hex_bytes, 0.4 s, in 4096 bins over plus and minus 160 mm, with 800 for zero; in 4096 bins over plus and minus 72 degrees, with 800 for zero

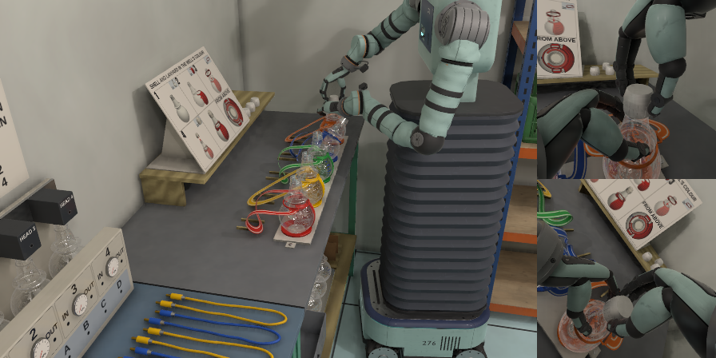R 199 624 1766, 0 100 0, -100 0 6, 33, tips 12 15 105, 20 61 105, 5 59 105. L 197 677 1761, 13 64 76, 97 8 -23, 42, tips 14 -10 104, 20 -59 105, 5 -68 105. Base. Camera 1596, -2 47 88, 100 5 0

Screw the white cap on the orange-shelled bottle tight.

8017F78088117FB45463980C7A480080085680180C87D802800800800800800800AA1800800800800800800800800800800800800
